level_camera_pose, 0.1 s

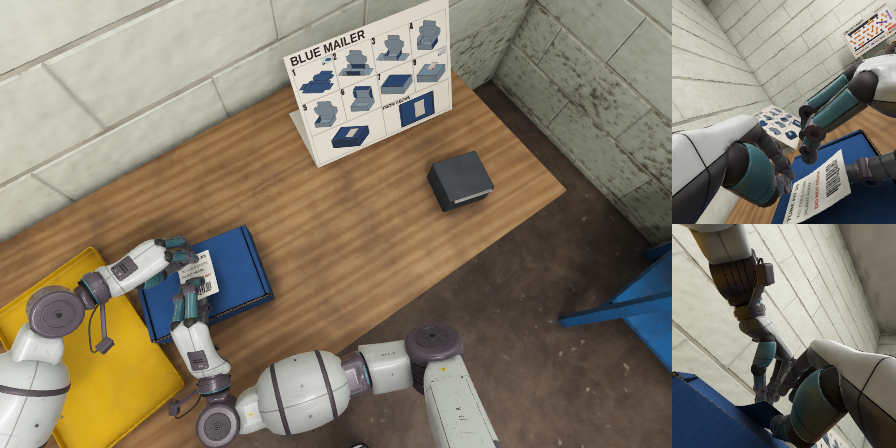R -294 850 144, -12 40 91, -16 -91 38, 30, tips 22 33 153, 30 83 155, 6 83 154. L -328 854 221, 37 86 34, -64 50 -59, 0, tips 21 -55 151, 32 -65 154, 6 -61 153. Base. Camera 978, 0 94 33, 100 0 0
R427713286488540591484409538030t500500500i500500500m500500500 L418713305537586534436550441000t500500500i500500500m500500500 B500500500

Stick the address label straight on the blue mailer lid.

R427713286488540591483409538030t500500499 Lt503480492i497515494m501504498
